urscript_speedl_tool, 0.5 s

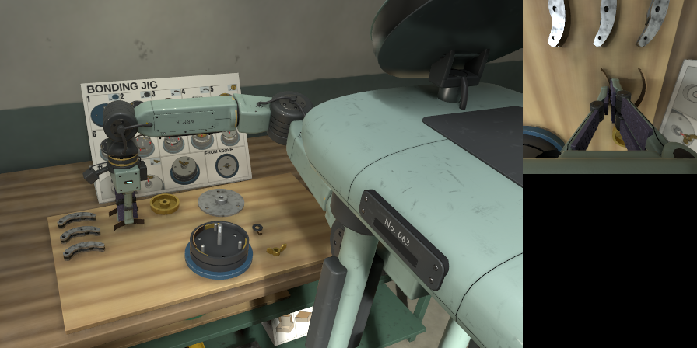R -256 689 898, 0 100 0, -43 0 90, 2. Base. Camera 726, 4 52 85, 100 -8 0

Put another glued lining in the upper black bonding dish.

speedl(in_tool([-0.023, -0.015, -0.053, 0.00, 0.00, 0.09]), a=5)
rq_move(255)
set_base([0.000, 0.000, 0.000])
